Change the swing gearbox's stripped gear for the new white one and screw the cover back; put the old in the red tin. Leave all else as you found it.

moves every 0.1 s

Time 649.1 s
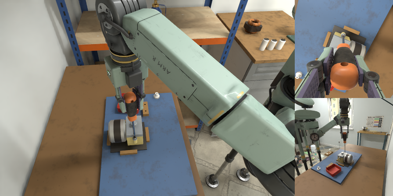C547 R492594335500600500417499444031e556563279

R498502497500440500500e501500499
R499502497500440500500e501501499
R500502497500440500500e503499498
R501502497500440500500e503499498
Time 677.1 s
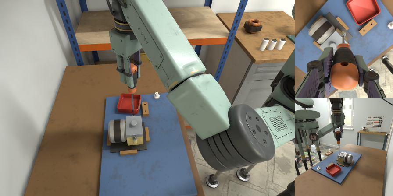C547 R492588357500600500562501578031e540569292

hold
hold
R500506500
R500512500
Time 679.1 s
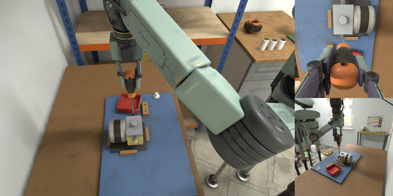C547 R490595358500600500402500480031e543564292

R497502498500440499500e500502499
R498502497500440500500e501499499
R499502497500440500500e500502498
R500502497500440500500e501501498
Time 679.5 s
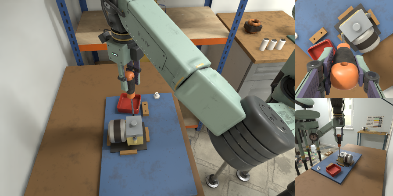C547 R489595357499600500454500411031e544564291

R500502497500440499500e501500499
R501502497500441499500e501501498
R502502497500440499500e502499498
R502502498500440499500e501501498
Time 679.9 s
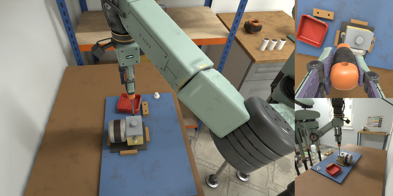C547 R490595356499600500540501408031e545563291

R503502499500439499500e502499498
R503502499500446499500e500502498
R502502500500466499500
R500502500500487499500
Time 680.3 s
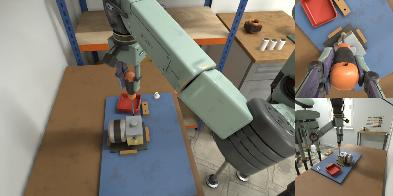C547 R490595355499600500587501450031e545563290

hold
hold
R500498500500506500500
R500494500500515500500
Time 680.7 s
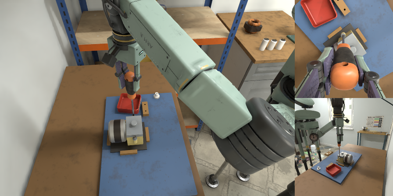C547 R490594355500600500583500445031e545563290

R499493501500532500500
R497496502500548500500e485517504
R497500502500556500500
R498501502499558500500
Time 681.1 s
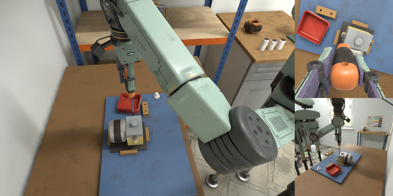C547 R489593356500600500527500404031e540569291

R499500503499559500500
R499499504500557500500e493507504
R500500503500558500500e498501502
R501500503500557500500e500499501
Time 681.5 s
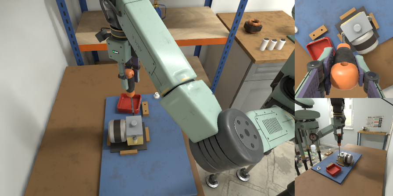C547 R489593357500600500444500417031e537573293

R501500503500558500500e500499501
R501499502500558500500e499500501
R503499502500559500500e500500500
R503500501500557500500e500500500
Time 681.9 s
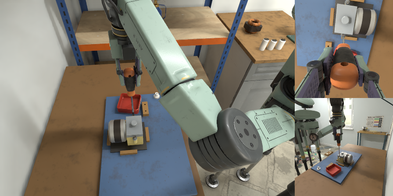C547 R490593358500600500401500489031e537573293

R503500501500558500500e501500499
R503500500500557499500e501500499
R503500500500558500500e501499499
R503500499500559500500e501500498
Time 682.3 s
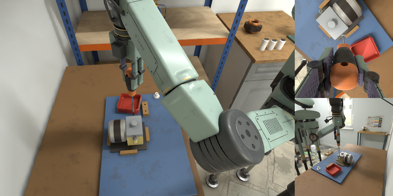C547 R491593358500600500426500568031e537573293

R503500498500558500500e501500498
R502500498500558500500e501500498
R501500497500558500500e501500498
R501499497500558500500e502499498
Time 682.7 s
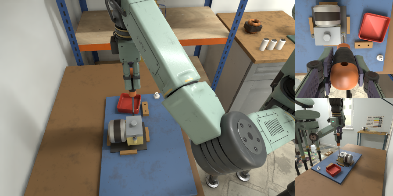C547 R492593357500600500504500600031e538573292

R501500497500559500500e502499498
R500500497499554500500e501501498
R500503498499533500500
R500506500500513500500e500503498
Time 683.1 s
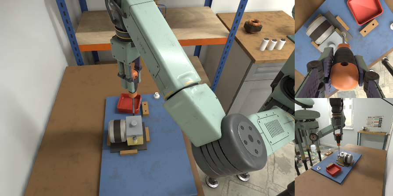C547 R492594356500600500562500578031e538574291

R500506500e501502497
R500503500500496500500e501500498
R500502501500475500500e504493499
R500502503500453499500
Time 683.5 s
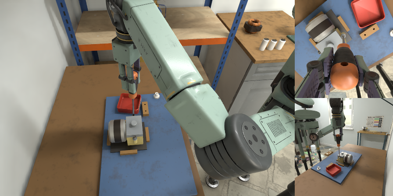C547 R492595357500600500542500591031e539573290

R499502503500442499500
R499502503500440500500
R499502503500439500500e514478503
R498502503500440500500e507488503
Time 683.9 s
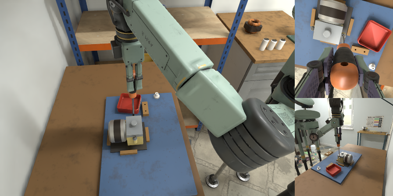C547 R492594358499600500457500590031e544564291

R497502502500440500500e499499502
R496502501500440499500e498501502
R496502500501439500500e498502501
R497502500500440500500e501499501
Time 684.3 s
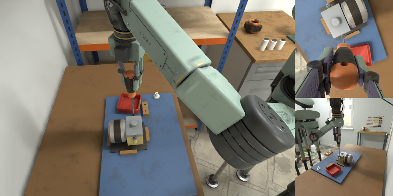C547 R490594358500600500403500523031e544564292

R497502499500440500500e499501501
R497502499500441500500e499500500
R498502498500439500500e499501499
R498502498500440500500e500502499
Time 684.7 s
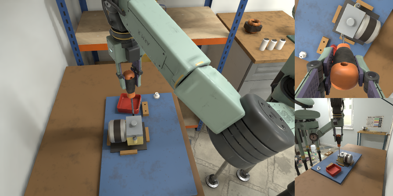C547 R489594358499600500420500440031e544563292

R499502497500440500500e502499499
R499502497500440499500e500501498
R500502497500440500500e502499498
R501502497500441500500e501501498
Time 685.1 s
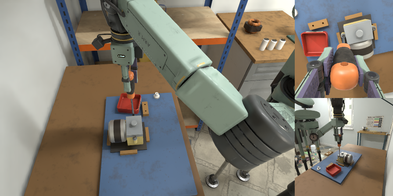C547 R489594356499600500496500400031e544563291

R501502497500440500500e499505497
R501502498500440499500e501501498
R502502498500439499500e501501498
R503502499500443500500
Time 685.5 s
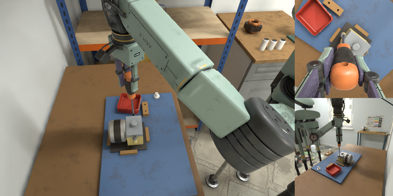C547 R490594356500600500575500433031e545564291

R502502499500465500500e504496499
R500502500500487499500
hold
hold
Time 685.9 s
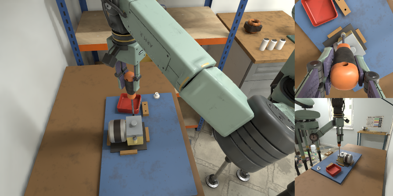C547 R490594355500600500587500450031e546562290

R500497500500506500500
R500493500500515500500
R499494501500532500500
R498497502500548500500
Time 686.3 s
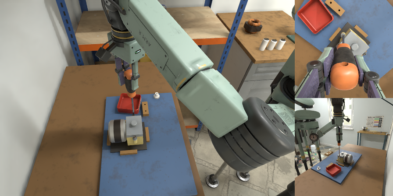C547 R490592356500600500564500423031e544564291

R497500502500555500500
R498500502500557500500
R499500503500558500500
R499500504500558500500
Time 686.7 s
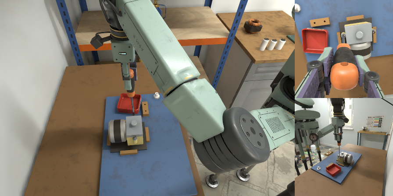C547 R489592357500600500484500401031e539571292

R499500503500557500500e495505503
R500500502500557500500e499499501
R502499503500558500500e500499501
R502500503500559500500e500500501
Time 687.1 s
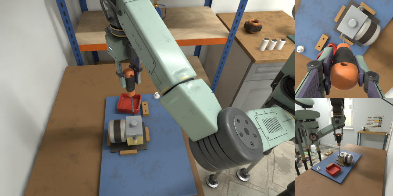C547 R489593358500600500414500448031e537573293

R502500502500559500500e500500500
R503499501500557500500e500500499
R503500501500557500500e501500499
R503500500500558500500e501500499
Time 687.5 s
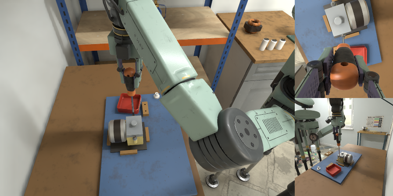C547 R491593359500600500405500531031e537573293

R503500500500558500500e501500498
R503500499500558500500e501500498
R503500498500558499500e502500498
R502500498500557499500e502500498
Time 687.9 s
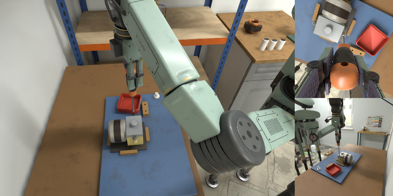C547 R492593358500600500463500593031e538573292

R501499498500558500500e502499498
R501499497500557500500e502500497
R501500497500557500500e501500498
R500501497500554500500e501500498
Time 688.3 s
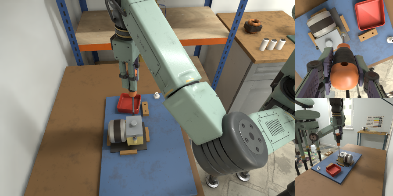C547 R492593357500600500546500589031e538573291

R500503498500534500500
R500506499
R500506500
R500504500500496500500
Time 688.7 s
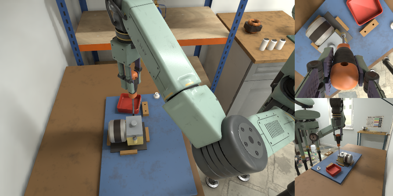C547 R492594356500600500562500579031e538574290

R500503502500476500500
R500503503500453499500e509484500
R499502503500442499500
R499502503500441500500
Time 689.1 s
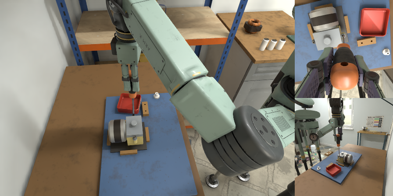C547 R492594357500600500499500600031e541568290

R498502503500439500500
R498502502500440500500e505491503
R497502502500441500500e500499502
R497502501500441500500e499499502
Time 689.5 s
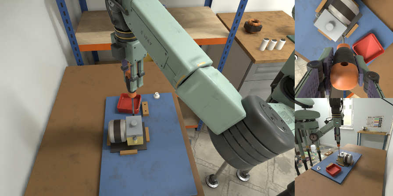C547 R491594358500600500423500563031e544564292

R497502500500441500500e498501501
R497502500500439500500e500499501
R497502499500441500500e499501501
R497502499500441500500e499500501
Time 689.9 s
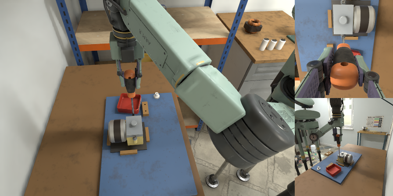C547 R490594358499600500402499479031e544563292

R497502498500440499500e499501500
R498502498500441500500e499502499
R499502497500441500500e502499499
R499502497500440500500e501501498
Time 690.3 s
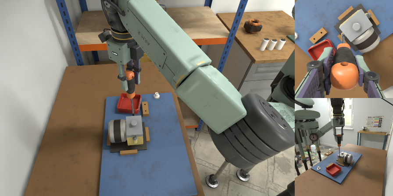C547 R489594357500600500454500411031e544563292

R500502497500440500500e499504497
R501502497500441500500e500502498
R501502497500441500500e501502497
R502502498500441499500e503499498
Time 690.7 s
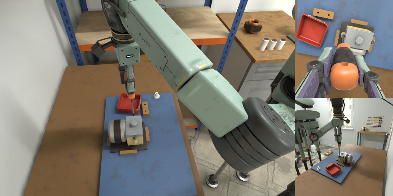C547 R490594356500600500539500408031e544564291

R502502498500440499500e501500498
R502502499500444500500e503497498
R501502499500464499500
hold
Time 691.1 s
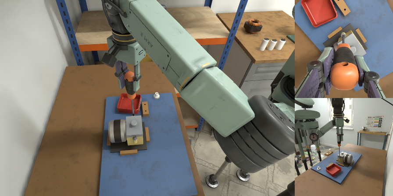C547 R490594355500600500587500450031e546562290

hold
R501502500500499500500
hold
hold
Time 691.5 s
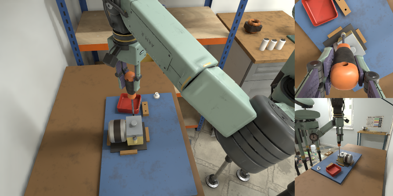C547 R490594355499600500587501451031e546562290

R499497501500506499500
R499493501500515499500
R499494501500532500500
R498497501500549501500
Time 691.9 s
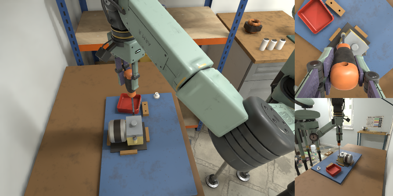C547 R490592356500600500565500424031e544564291

R497500502500556500500
R498500503500558500500
R499500503500557500500
R499500503500557500500
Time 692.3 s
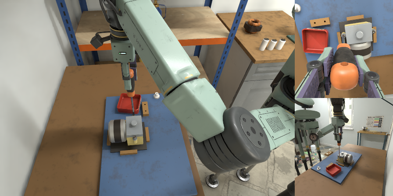C547 R489592357500600500485500401031e539571292

R499500503500557500500e495506503
R500500503500558500500e499500502
R502499503500558500500e500499501
R502500502500557500500e500500500
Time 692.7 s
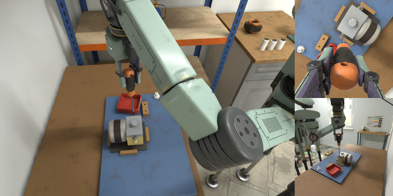C547 R489592358500600500414500448031e537572293

R502500502500558500500e500500500
R503500501500557500500e501500499
R503499501500557500500e501500499
R503499500500558500500e501500499
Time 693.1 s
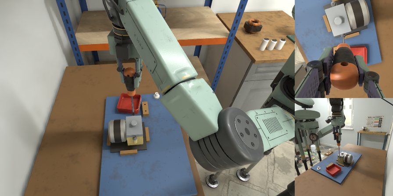C547 R491592358500600500405500532031e537572293

R503500500500558500500e501500498
R503500499500557500500e501500498
R502500499500558500500e501500498
R502500498500559499500e502500498
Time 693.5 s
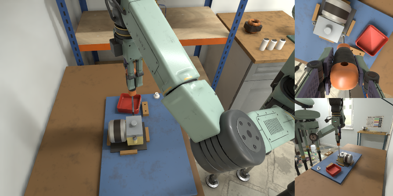C547 R492592358500600500462500593031e538573292

R502500497500559499500e502500498
R501500497500557500500e502500497
R501500497500558500500e502500497
R500500497500553500500e501500498
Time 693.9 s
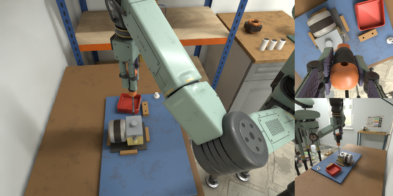C547 R492592357500600500546500589031e538573291

R500503498500535500500
R500506500500512500500
R500506500
R500504500500496500500
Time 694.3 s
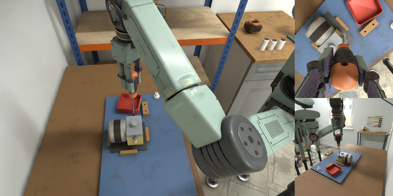C547 R492594356500600500562500578031e538574290

R500503501500475500500
R500502503500453500500e510484500
R499502503500443499500
R499502503500440499500
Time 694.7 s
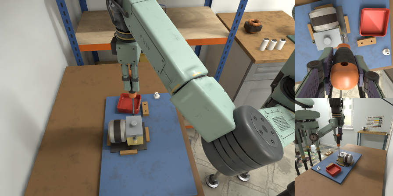C547 R492594357500600500499500600031e541568291

R498502503500439500500
R498502503500440500500e505490502
R497502502500439500500e500497502
R497502501500441500500e499499502
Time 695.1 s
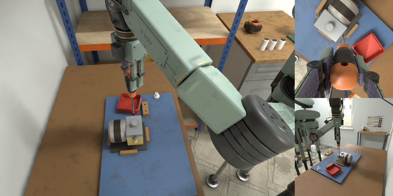C547 R491594358500600500423500563031e544563292

R497502500500440500500e498502501
R497502500500440500500e500499501
R497502499500441500500e499501501
R497502499500440500500e498504500
